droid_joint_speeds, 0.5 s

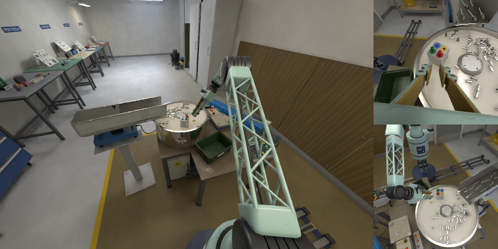R joints 19 66 57 33 84 58, 949 -127 109, -17 62 -76, 99 8 -15, 26. Torso joints 155. Camera 63 187 769, 74 -20 -64, -26 -97 0

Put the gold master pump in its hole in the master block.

[-0.36, -0.26, 0.52, -1.02, -1.00, 0.60, 0.85, 0.000]
